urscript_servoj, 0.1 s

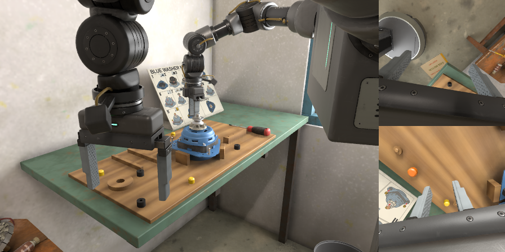R joints 101 53 -125 84 -64 9 84, 527 -487 99, 0 1 -100, -61 79 1, 40. L joints 113 41 -114 130 -72 7 86, 420 271 205, 0 0 -100, 100 1 0, 110. Torso joints 767. Base. Camera 217 611 430, 27 -91 -32, -96 -29 -1
servoj([1.7556, 0.9186, -2.1888, 1.4655, -1.1140, 0.1648, 1.4623]) # right
rq_move(163) # right
servoj([1.9641, 0.7223, -1.9955, 2.2631, -1.2621, 0.1256, 1.5038]) # left
rq_move(0) # left
set_torso([0.767])
set_base([0.000, 0.000, 0.0000])

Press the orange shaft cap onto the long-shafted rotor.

servoj([1.6799, 0.9010, -2.1992, 1.2569, -1.0667, 0.2243, 1.3063]) # right
set_base([0.000, 0.000, 0.0002])
